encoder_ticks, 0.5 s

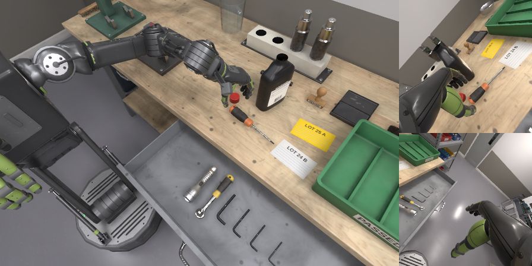R joints 136 11 -84 100 100 -96 90, 358 50 514, 0 0 -100, 100 0 0, 96, tips 15 -12 123, 21 106 124, 4 106 125, -13 107 122, -28 104 102. L joints 30 73 -11 102 41 -104 73, 427 561 278, 2 -1 -100, -35 -94 0, 60, tips 15 -9 125, 21 -84 125, 4 -84 125, -12 -85 122, -27 -87 109. Torso joints 430. Camera 702 176 834, -42 33 -85, 72 69 -9
3595,2171,1096,3182,3187,952,3072,96,15,-12,123,21,106,124,4,106,125,-13,107,122,-28,104,102,2384,2880,1928,3208,2511,864,2884,60,15,-9,125,21,-84,125,4,-84,125,-12,-85,122,-27,-87,109,430

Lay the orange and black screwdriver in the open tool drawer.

3596,2171,1097,3183,3188,951,3073,96,15,-12,123,21,106,124,4,106,125,-13,107,122,-28,104,102,2458,2798,1861,3112,2401,808,2962,60,15,-9,125,21,-84,125,4,-84,125,-13,-85,122,-27,-87,109,430
